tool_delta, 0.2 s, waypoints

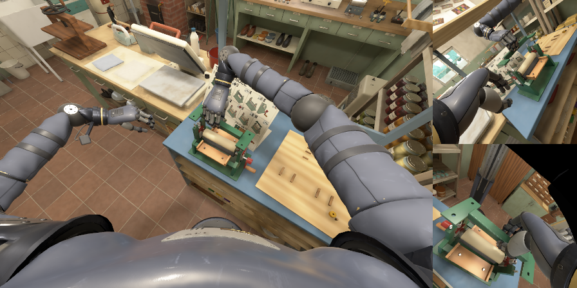R 11 475 391, 1 100 -6, -44 -5 -90, 17, tips 18 32 124, 20 65 126, 4 63 125, -13 61 121, -27 58 109. L -275 497 379, 40 90 15, -84 43 -32, 20, tips 15 -30 125, 24 -64 126, 7 -64 126, -10 -40 66, -22 -39 59. Base. Camera 746, 0 85 52, 100 0 0

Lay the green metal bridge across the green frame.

R496497524500502495485t500532485i500484495m501491496r501498499l501500499 L500500499500500500501t500500500i500500500m500500500r500499498l500500500 B500500500
